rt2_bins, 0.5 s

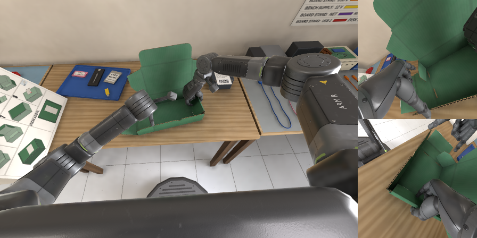R 509 -115 826, 6 -33 -94, -17 93 -34, 17, tips 16 25 124, 15 70 125, 7 44 64, -10 42 57, -22 42 52. L 437 109 882, 5 1 -100, -95 -31 -5, 84, tips 14 25 118, 15 -106 124, 6 -43 74, -10 -40 66, -22 -39 59. Base. Head -3 58. Camera 70 -4 1404, 52 -3 -86, -6 -100 0

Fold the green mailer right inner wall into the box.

0 128 128 128 128 128 128 250 128 128 128 128 128 128 128 128 128 128 128 128 128 128 128 124 129 113 133 114 134 30 128 128 128 128 128 128 128 128 128 128 128 128 128 128 128 128 128 128 128 128
